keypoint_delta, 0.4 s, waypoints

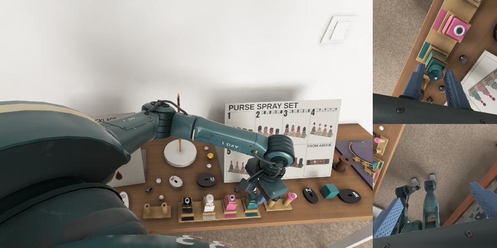R 410 211 10, 0 100 0, 74 0 -67, 110. L 213 532 265, 0 100 0, -31 0 95, 32. Base. Head 42 42. Camera 624, 0 67 74, 100 0 0

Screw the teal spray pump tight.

L500500500468499469533499530 B500500500 E500500
